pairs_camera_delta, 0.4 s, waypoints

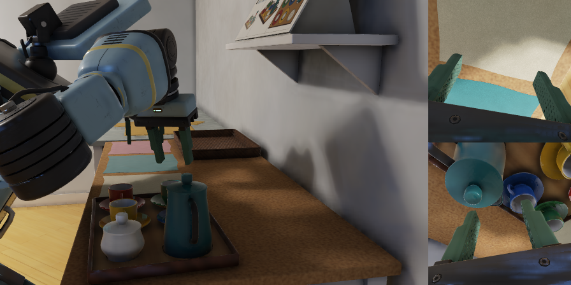R -78 27 808, 14 89 43, -93 -3 35, 50. L -210 -9 1280, 0 98 20, -98 4 -19, 86. Base. Camera 378, 0 -98 -20

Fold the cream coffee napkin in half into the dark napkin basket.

R: position x=-22 y=-10 z=+40 rotation rx=-12.1 ry=-24.5 rz=-1.7 | L: position x=+0 y=+0 z=+0 | base forward=+0 left=+0 turn_left=+0.0
